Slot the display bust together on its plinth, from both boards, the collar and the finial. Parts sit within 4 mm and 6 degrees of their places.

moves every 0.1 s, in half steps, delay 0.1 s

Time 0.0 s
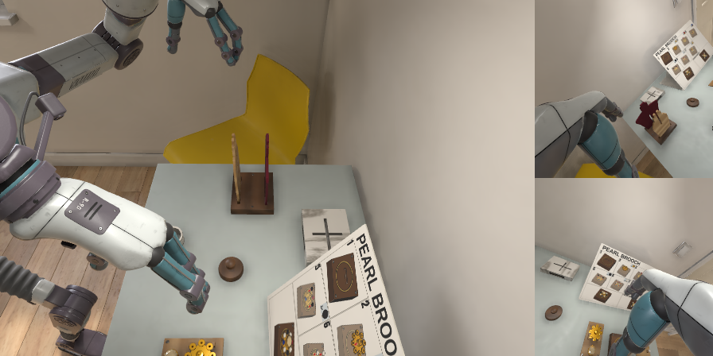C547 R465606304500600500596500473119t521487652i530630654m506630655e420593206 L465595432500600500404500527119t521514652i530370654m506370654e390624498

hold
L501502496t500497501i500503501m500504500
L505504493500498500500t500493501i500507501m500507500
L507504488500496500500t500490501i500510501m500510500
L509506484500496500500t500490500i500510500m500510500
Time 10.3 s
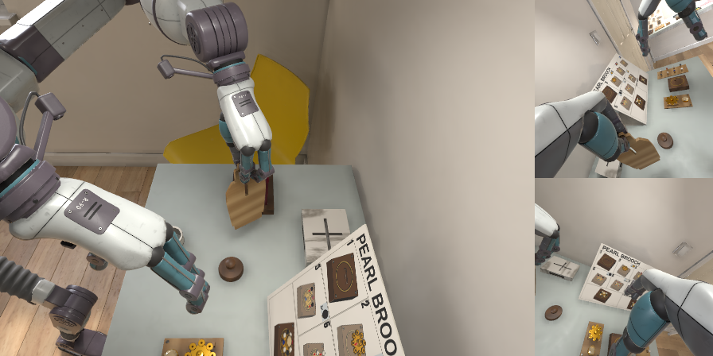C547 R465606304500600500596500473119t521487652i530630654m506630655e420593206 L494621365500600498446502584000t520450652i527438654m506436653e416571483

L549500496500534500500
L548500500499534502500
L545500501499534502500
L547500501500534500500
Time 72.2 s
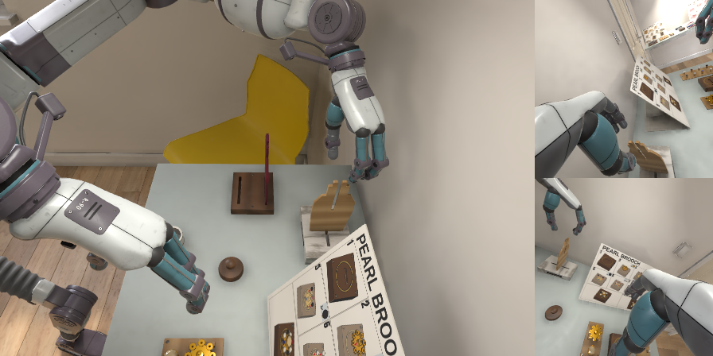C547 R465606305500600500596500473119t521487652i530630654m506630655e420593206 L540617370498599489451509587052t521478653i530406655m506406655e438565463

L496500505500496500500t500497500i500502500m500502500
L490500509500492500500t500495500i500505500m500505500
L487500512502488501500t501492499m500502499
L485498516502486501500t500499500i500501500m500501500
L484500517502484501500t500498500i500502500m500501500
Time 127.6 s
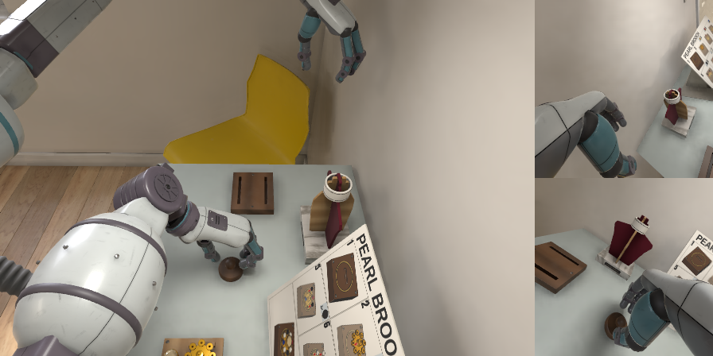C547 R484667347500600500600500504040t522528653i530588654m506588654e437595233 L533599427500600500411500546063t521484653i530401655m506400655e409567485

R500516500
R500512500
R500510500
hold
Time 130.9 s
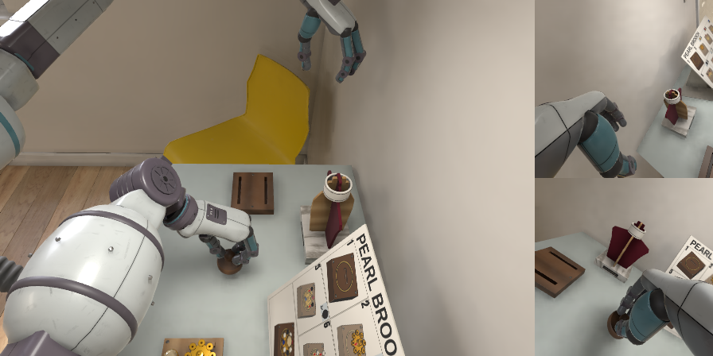C547 R484659347500600500600500503012t522540653i530571654m505574654e437590232 L533599427500600500411500546063t521484653i530401655m506400655e409567485

R499460502
R501460503
R506458502
R507456503
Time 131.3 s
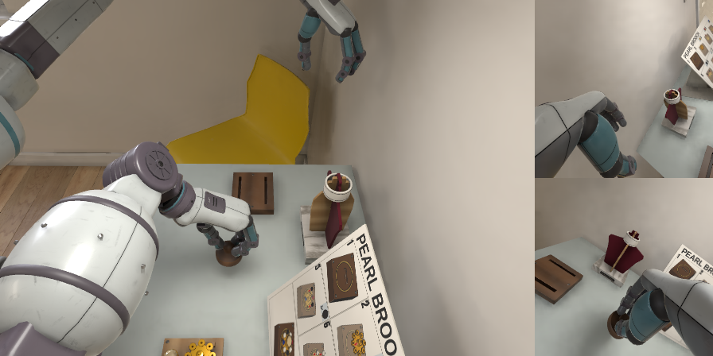C547 R485651347500600500600500504012t522540653i530571654m505574654e436585232 L533599427500600500411500546063t521484653i530401655m506400655e409567485

R510456506
R513456510
R516454513
R517454516
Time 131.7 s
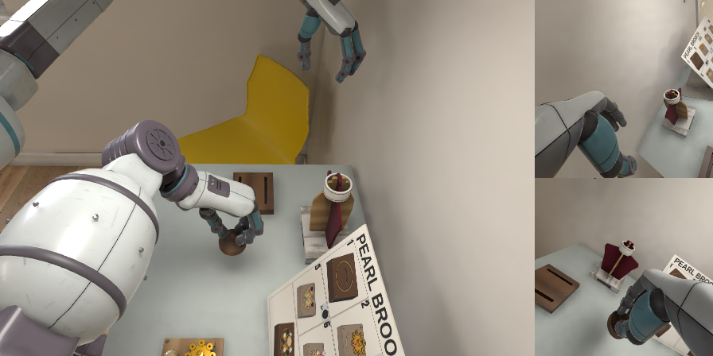C547 R487641349500600500600500503012t522540653i530571654m505574654e436581234 L533599427500600500411500546063t521484653i530401655m506400655e409567485

R521458517
R525458519
R528460522e503474525
R530460523 Le500496500
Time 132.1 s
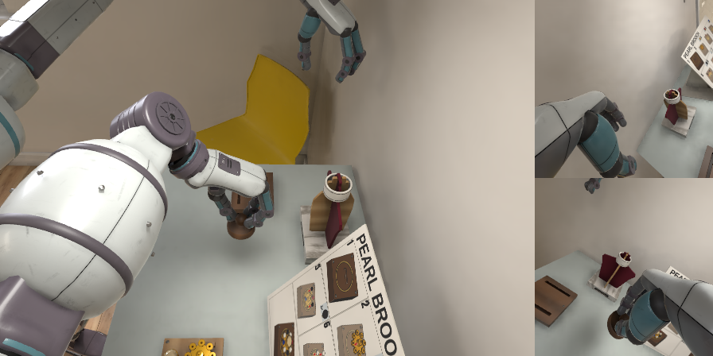C547 R492633352500600500600500504012t522540653i530571654m505574654e437577238 L533599427500600500411500546063t521484653i530401655m506400655e409567485

R530462523e506482528
R532458523t499506499i499498499m501495498
R530468523i499497499
R532462523i500498499
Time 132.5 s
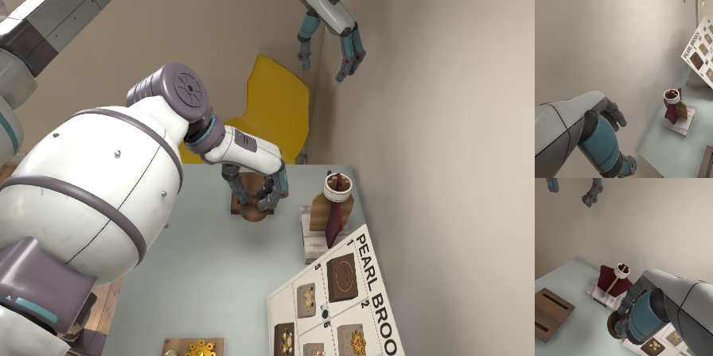C547 R499624358500600500600500503012t522540653i530571654m506574654e438572246 L533599427500600500411500546063t521484653i530401655m506400655e409566485

R532464523
R532464523
R532464523
R535466520
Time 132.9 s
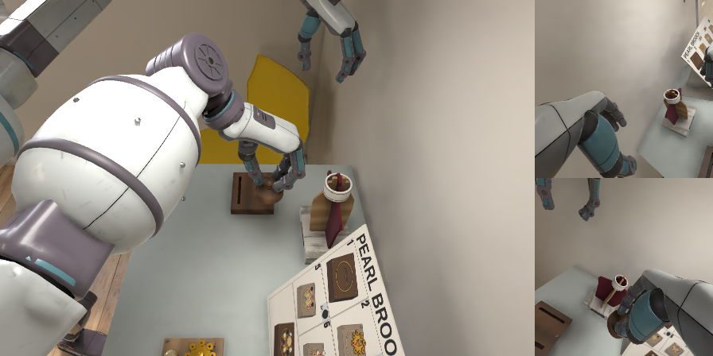C547 R506617363500600500600500503012t522540653i530571654m506574654e439569253 L533599427500600500411500546063t521484653i530401655m506400655e409566485

R538470519
R540476518
R540480518
R542482514
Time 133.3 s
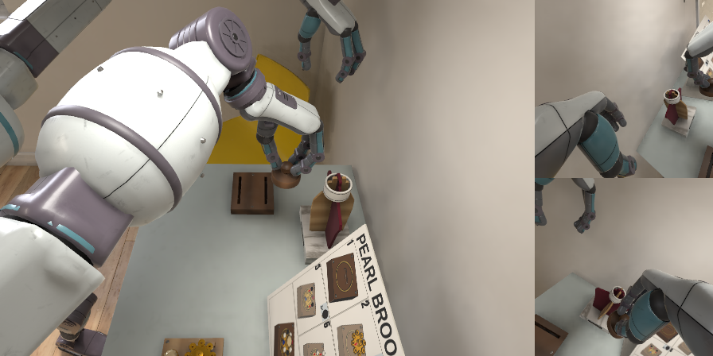C547 R513612366500600500600500504012t522540653i530571654m506574654e440568258 L533599427500600500411500546063t521484653i530401655m506400655e409566485

R544486513
R545490511
R544494509t500507498
R542498508t500508498i499498500
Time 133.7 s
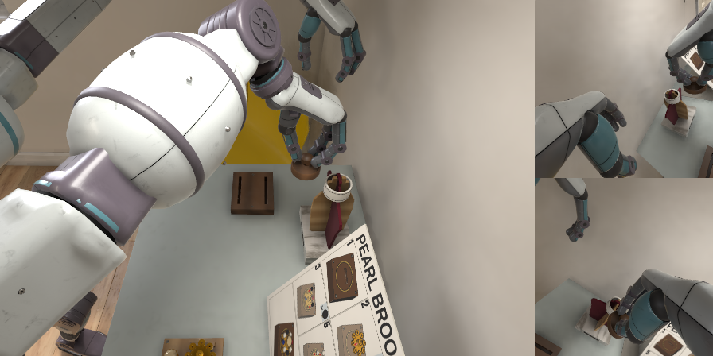C547 R523609369499600500600501504012t522540653i530571654m506574654e442568267 L533599427500600500411500546063t521484653i530401655m506400655e409566485

R541500505t500507498
R539504505t499506498
R537504504
R535508505
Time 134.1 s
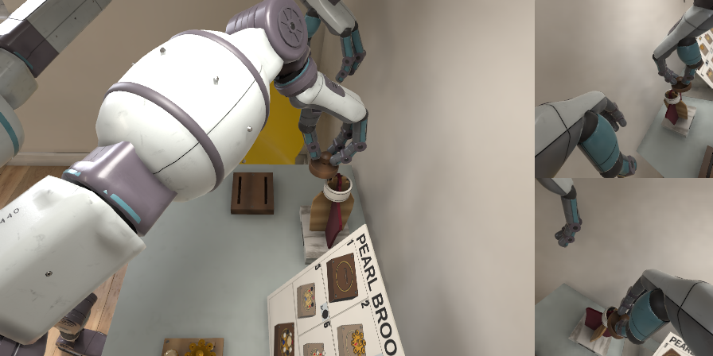C547 R532609370499600500600501504012t522540653i529571654m506574654e443570272 L533599427500600500411500546063t521484653i530401655m506400655e409566485

R530508506
R526510504
R523512503
R519514501
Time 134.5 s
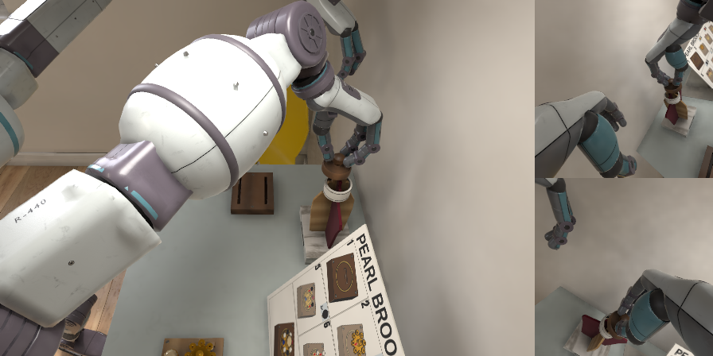C547 R538612371500600500600500504012t521540653i529571654m506574654e444572276 L533599427500600500411500546063t521484653i530401655m506400655e409566485

R513514501
R508514501
R504512501
hold
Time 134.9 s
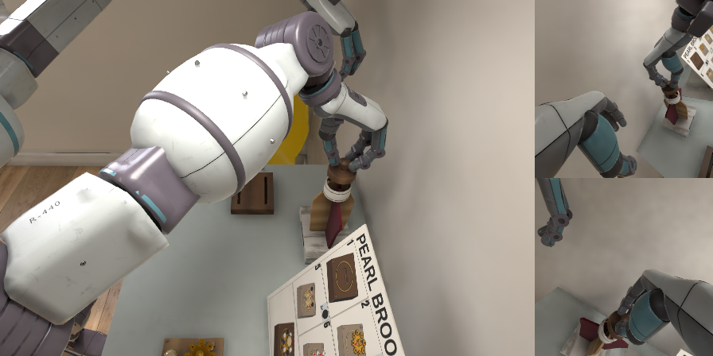C547 R540614371500600500600500504012t521540653i529571654m506574654e444574277 L533599427500600500411500546063t521484653i530401655m506400655e409566485

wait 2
R500500500
R499502502
R497504501501500498500
R497504503
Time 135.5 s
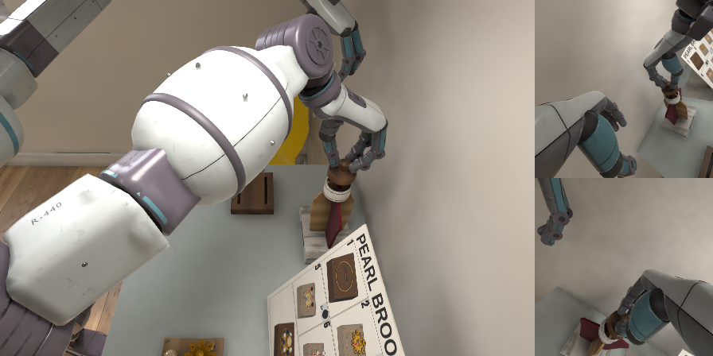C547 R540615371500600500600500503012t521540653i529571654m506574654e444574277 L533599427500600500411500546063t521484653i530401655m506400655e409566485

R497504501499500497500
R497504501499500497500
hold
R499502502
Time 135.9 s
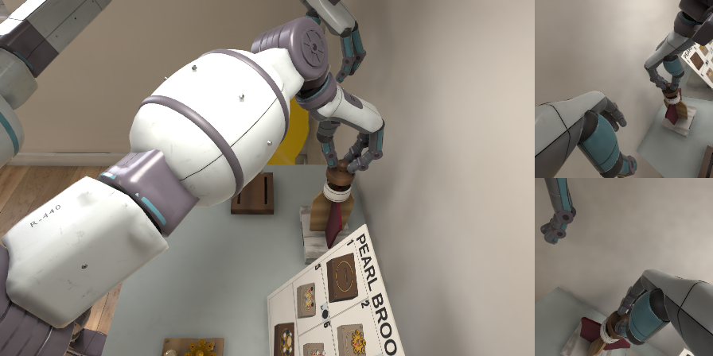C547 R539616371502600500600498504012t521540653i529571654m506574654e444574276 L533599427500600500411500546063t521484653i530401655m506400655e409566485

hold
R500502500
hold
hold
hold
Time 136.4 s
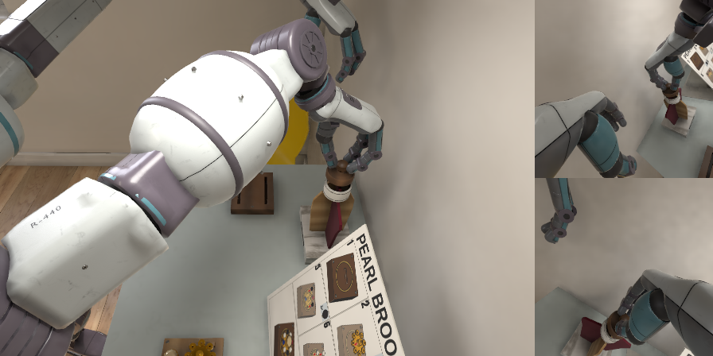C547 R539616372502600500600498504012t521540653i529571654m506574654e444574276 L533599427500600500411500546063t521484653i530401655m506400655e409566485

R501500498
R501502498
hold
R500502500
R499502502
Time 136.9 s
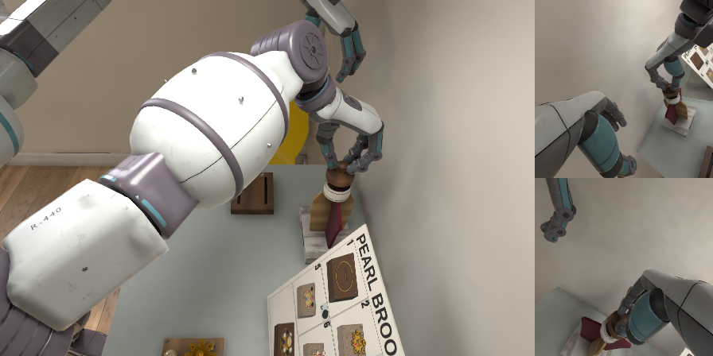C547 R539616371502600500600498504012t521540653i529571654m506574654e444574276 L533599427500600500411500546063t521484653i530401655m506400655e409566485

R499504502
R500506500
R500506500t500506499i500499500
R500506500
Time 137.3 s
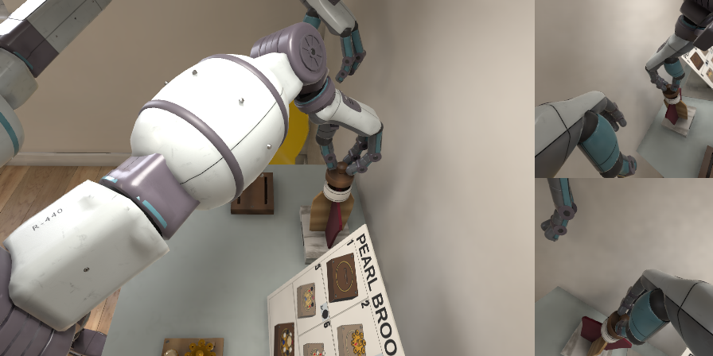C547 R539617371502600500600498504012t521540653i529571654m506574654e444575276 L533599427500600500411500546063t521484653i530401655m506400655e409566485

hold
hold
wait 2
R500502500
hold
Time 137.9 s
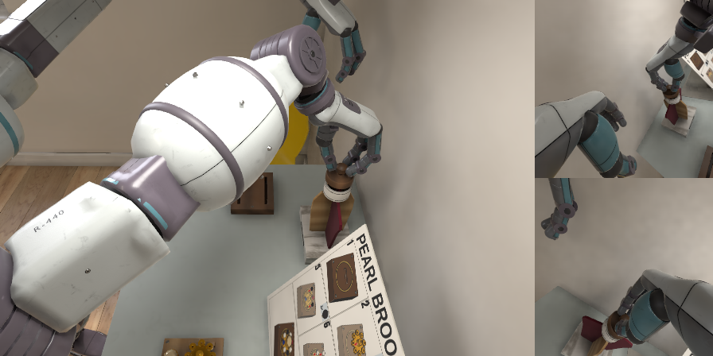C547 R539618372502600500600498504012t522540653i530571655m506574654e445575276 L533599427500600500411500546063t521484653i530401655m506400655e409566485

R500504500
R501504498
R501506498
R500506500
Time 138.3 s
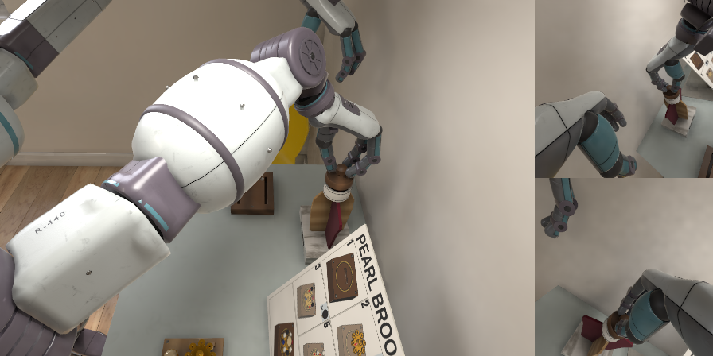C547 R539619371502600500600498504012t522540653i530571655m506574654e445575276 L533599427500600500411500546063t521484653i530401655m506400655e409566485

R498506499
hold
R500504500
hold
hold
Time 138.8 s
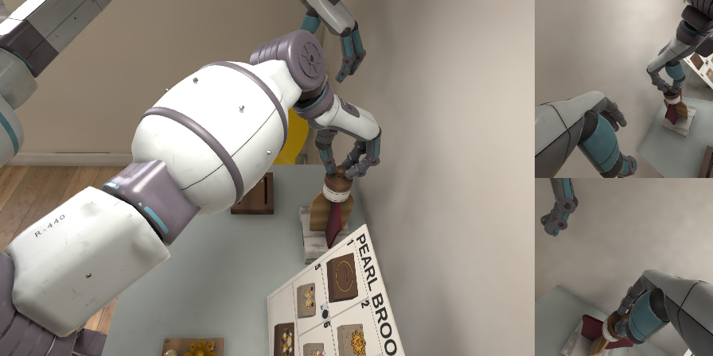C547 R539620371502600500600498504012t522540653i530572655m506574654e445576275 L533599427500600500411500546063t521484653i530401655m506400655e409566485

Rt500507498i500498499
Rt501508498i500497499m500494498
Rt500506498m500496498
R500500500t500502500i500499500m500498500
R500498500t500499500i500501500m500501500
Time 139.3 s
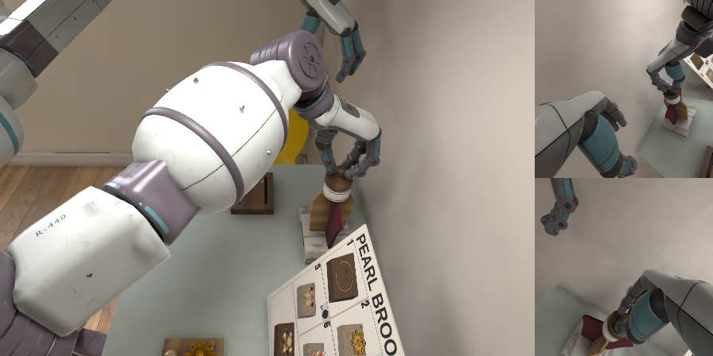C547 R539620371502600500600498504012t522540653i530572655m506574654e445576276 L533599427500600500411500546063t521484653i530401655m506400655e409566485

Rt500499500
R500498500t500499500i500501500m500501500
R500496500t500499500i500502500m500501500
Rt500497500i500504500m501503500
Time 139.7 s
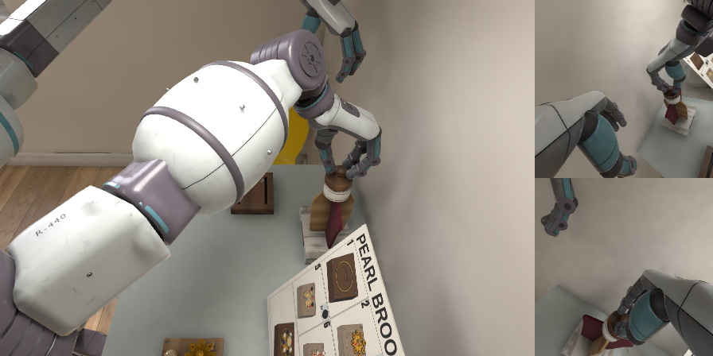C547 R539619371502600500600498504016t522538654i530573655m506576655e445575276 L533599427500600500411500546063t521484653i530401655m506400655e409566485

R500496500t500494500i500509500m501507500
R500496500t500492500i500511500m500509500
Rt500490500i500512500m500510500
Rt500490500i500511500m499510500
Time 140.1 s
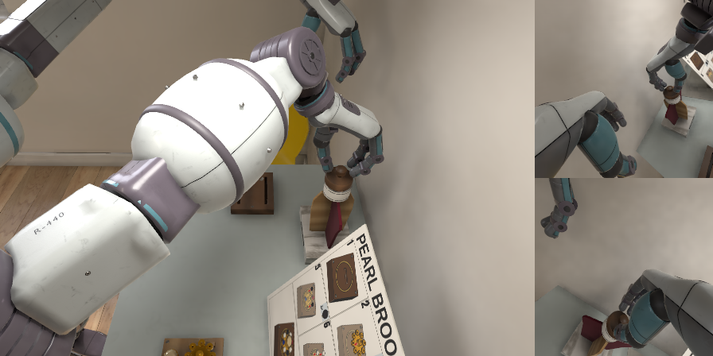C547 R539618371502600500600498504032t521531654i530583655m506584655e445575276 L533599427500600500411500546063t521484653i530401655m506400655e409566485

Rt500489500i500511500m500511500
Rt500489500i500510500m500511500
Rt500489500i500510500m500510500
Rt500494500
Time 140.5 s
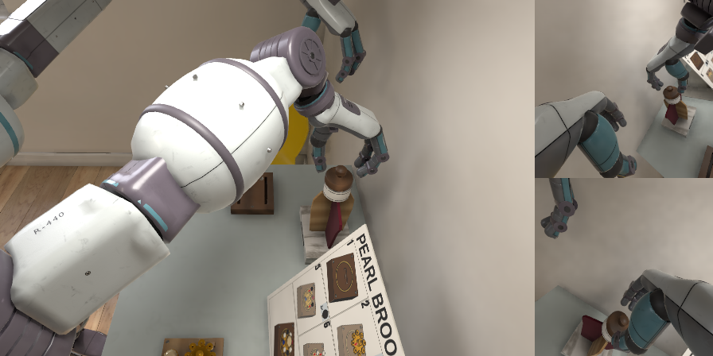C547 R539618371502600500600498504059t521518654i530597655m506597655e445575276 L533599427500600500411500546063t521484653i530401655m506400655e409566485

hold
hold
R500492500t500499500i500501500m500502500
R500484500t500495500i500505500m500505500
R500476500t500492500i500508500m500508500
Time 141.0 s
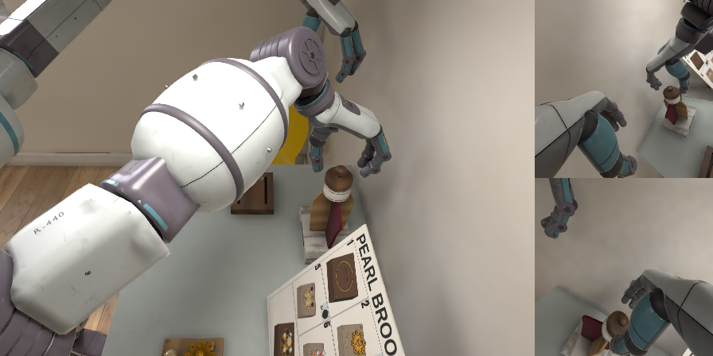C547 R539618371502600500600498504068t521514654i530602655m506602655e444575276 L533599427500600500411500546063t521484653i530401655m506400655e409566485

R500472500t500490500i500510500m500510500
R500468500t500489500i500510500m500511500
R500464500t500489500i500511500m500511500
R498458499t500489500i500511500m500511500
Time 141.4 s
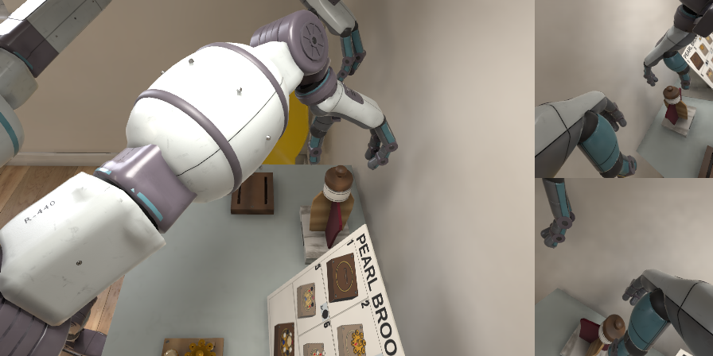C547 R539612371502600500600498504090t521503654i530613655m506614655e444572277 L533599427500600500411500546063t521484653i530401655m506400655e409566485

R494454498t500490499i500509500m500510500
R483456493t500491498m500509500
R474462490i500505499
R464470483
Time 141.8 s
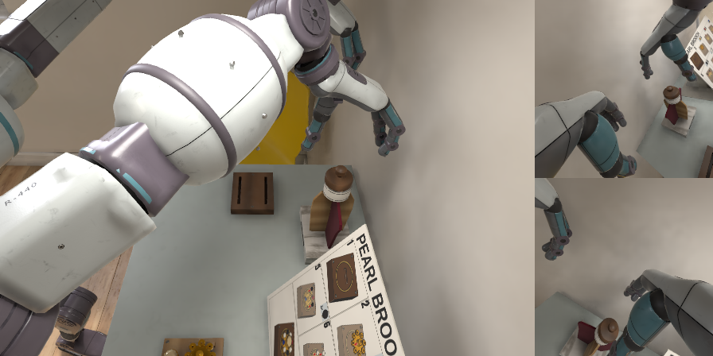C547 R537603371502600500600498504117t521489653i530626655m506627655e443568277 L533599427500600500411500546063t521484653i530401655m506400655e409566485

R457480479
R453490477500500500500
R451494476
R451496476
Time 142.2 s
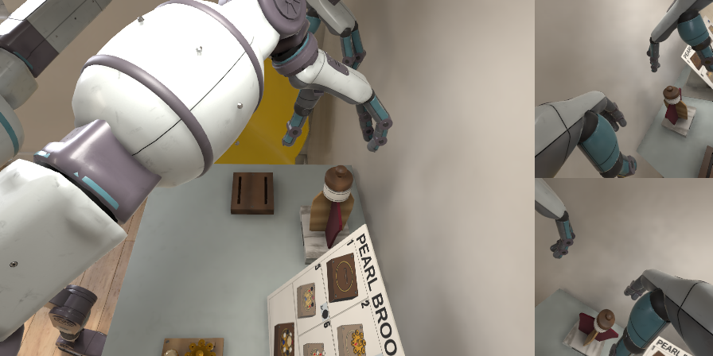C547 R529599367503600500600497504119t521486652i530628654m506630655e441564268 L533599427500600500411500546063t521484653i530401655m506400655e409567485

R451496478
R452496479
R454496480
R456496480
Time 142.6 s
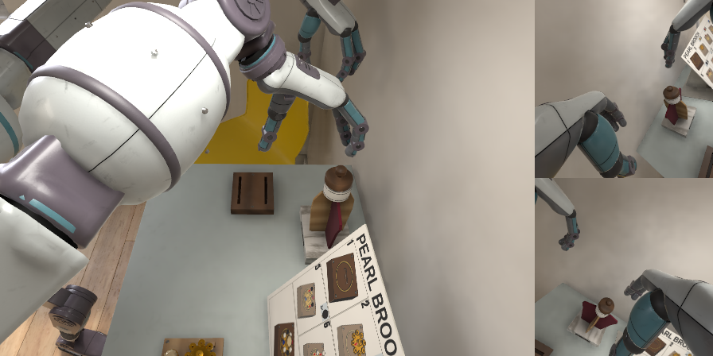C547 R517598362504600500600496503119t521486652i530628654m506630655e438561257 L533599427500600500411500546063t521484653i530401655m506400655e409567485

R458496481
R460496482
R463496485
R468496487
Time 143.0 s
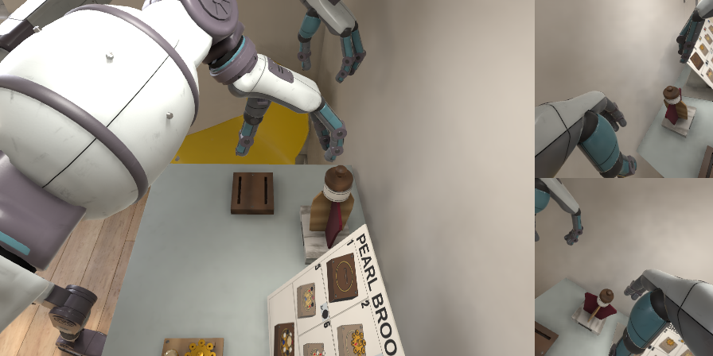C547 R508597358503600500600497503119t521486652i530628654m506630655e435560250 L533599427500600500411500546063t521484653i530401655m506400655e409567485

R473496487
R478498489
R484498491
R491498494
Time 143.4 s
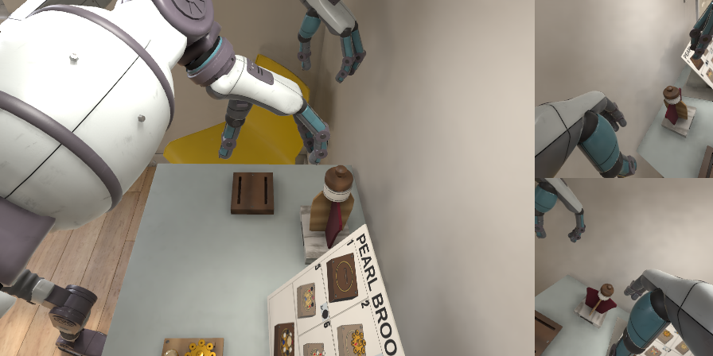C547 R503596356503600500600497504119t521486652i530628654m506630655e434559247 L533599427500600500411500546063t521484653i530401655m506400655e409566485

R496500499
hold
hold
hold
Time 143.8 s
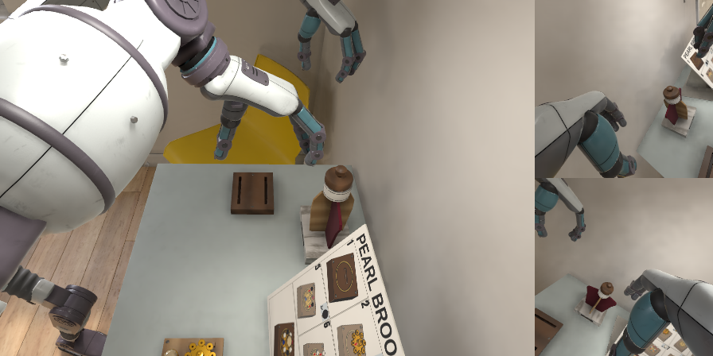C547 R502596355503600500600497503119t521486652i530628654m506630655e434559246 L533599427500600500411500546063t521484653i530401655m506400655e409566485

hold
hold
hold
hold
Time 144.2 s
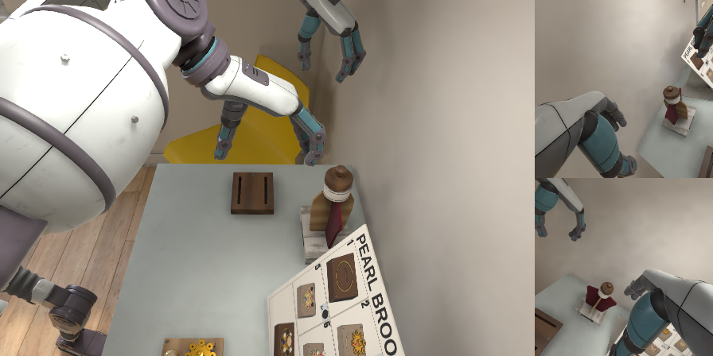C547 R502596355503600500600497503119t521486652i530628654m506630655e434559246 L533599427500600500411500546063t521484653i530401655m506400655e409566485

hold
hold
hold
hold
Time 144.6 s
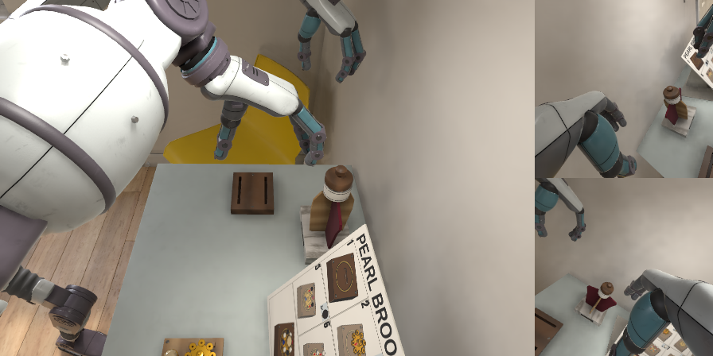C547 R502596355503600500600497503119t521486652i530628654m506630655e434559246 L533599427500600500411500546063t521484653i530401655m506400655e409566485

done
